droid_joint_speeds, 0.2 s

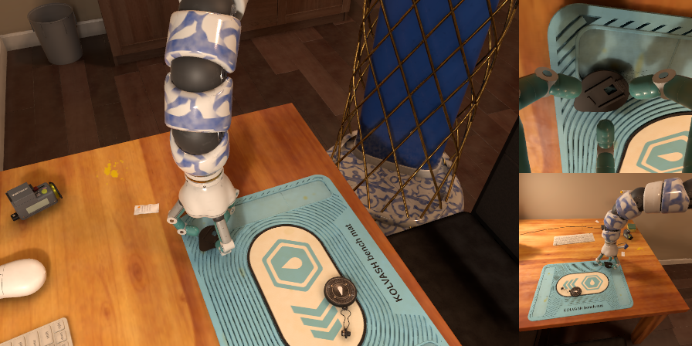R joints 46 31 -31 -4 4 -25 -99, 858 -213 15, 0 0 -100, -39 92 0, 47, tips 0 -32 133, 27 16 133, -28 16 133. Torso joints 504. Camera 1273 77 671, -64 -30 -71, -42 91 -1

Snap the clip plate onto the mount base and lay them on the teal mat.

[-0.06, -0.01, 0.03, -0.01, -0.04, 0.01, 0.00, 0.67, 0.000, 0.000, 0.000, 0.000, 0.000, 0.000, 0.000, 0.000, 0.000, 0.000]
